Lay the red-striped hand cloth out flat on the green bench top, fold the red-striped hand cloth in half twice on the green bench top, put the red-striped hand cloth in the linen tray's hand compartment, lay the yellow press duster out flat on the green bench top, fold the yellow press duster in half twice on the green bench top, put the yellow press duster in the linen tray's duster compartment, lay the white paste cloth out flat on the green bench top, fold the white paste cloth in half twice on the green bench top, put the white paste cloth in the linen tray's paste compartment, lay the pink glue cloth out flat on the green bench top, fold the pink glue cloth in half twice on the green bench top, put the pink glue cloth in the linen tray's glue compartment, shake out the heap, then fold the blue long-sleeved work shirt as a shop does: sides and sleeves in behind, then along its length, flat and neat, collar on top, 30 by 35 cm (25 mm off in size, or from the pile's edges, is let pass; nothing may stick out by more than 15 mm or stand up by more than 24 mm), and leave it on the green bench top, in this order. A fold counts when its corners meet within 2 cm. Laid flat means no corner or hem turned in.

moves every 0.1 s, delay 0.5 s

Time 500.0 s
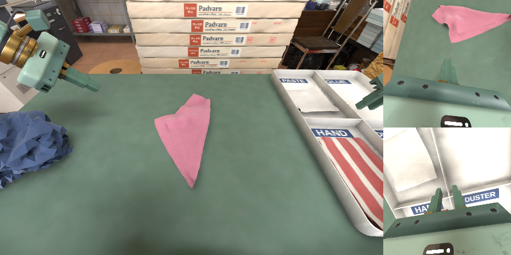C548 R640579345503597526600499492025e636537258 L443560339558577525497533406000e378547265 E500548

R455495495500483500500e498495503
R456494495500483501500
R456493496500483501500
R456494497499482500500
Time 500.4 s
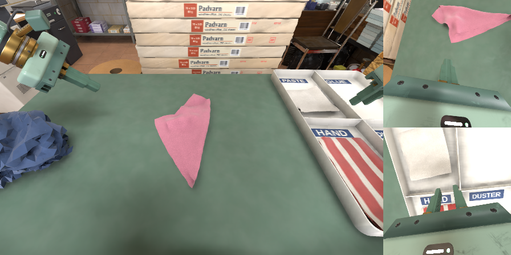C548 R628576343499597526600499509028e636536258 L443560339558577525497533406000e378547265 E500548

R457493498500482500500
R456492497500483501503
R456493496500483501497
R457494495500483500500
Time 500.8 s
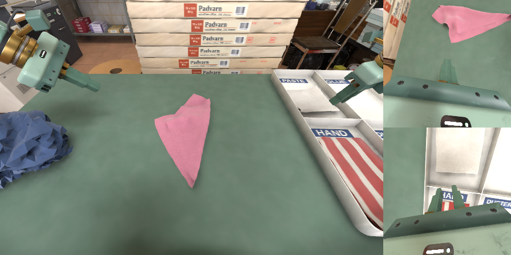C548 R606573341492597525593499537023e634535261 L443560339558577525497533406000e378547265 E500548

R458494496500483500500
R457493496500483500500
R460494496500484500500
R475496497500490501500
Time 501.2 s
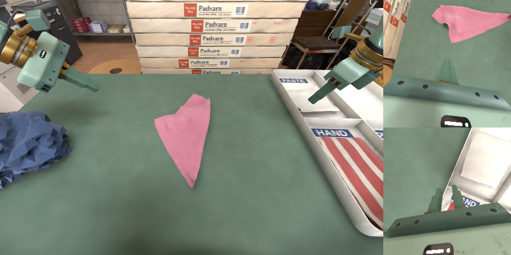C548 R590570340487597522582498556026e631534266 L443560339558577525497533406000e378547265 E500548

R491498498500496501500
hold
hold
R498500492503493500500 L512508501501499501500
